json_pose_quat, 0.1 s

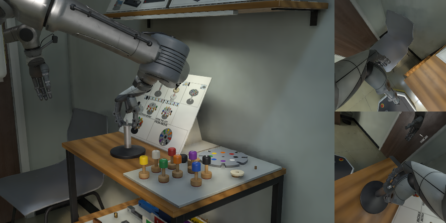R 544 42 911, 1 0 -100, -33 94 0, 35, tips 14 23 134, 27 75 135, 6 74 135, -11 47 60. L 390 373 1003, 9 -49 -86, -20 -86 47, 104, tips 9 10 133, 25 -112 135, 6 -113 135, -11 -113 131. Base. Camera -111 -1051 1238, 59 78 -22, 79 -61 -1
{"right": {"position": [0.544, 0.042, 0.911], "rotation": [0.002, -0.170, 0.986, -0.001], "gripper": 0.035, "thumb": [0.014, 0.023, 0.134], "index": [0.027, 0.075, 0.135], "middle": [0.006, 0.074, 0.135], "ring": [-0.011, 0.047, 0.060]}, "left": {"position": [0.390, 0.373, 1.003], "rotation": [0.251, 0.962, -0.084, 0.068], "gripper": 0.104, "thumb": [0.009, 0.010, 0.133], "index": [0.025, -0.112, 0.135], "middle": [0.006, -0.113, 0.135], "ring": [-0.011, -0.113, 0.131]}, "base": [0.000, 0.000, 0.000]}

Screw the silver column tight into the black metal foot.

{"right": {"position": [0.543, 0.043, 0.911], "rotation": [0.002, -0.350, 0.937, -0.001], "gripper": 0.037, "thumb": [0.014, 0.021, 0.134], "index": [0.027, 0.077, 0.135], "middle": [0.006, 0.076, 0.135]}, "left": {"position": [0.390, 0.373, 1.002]}}
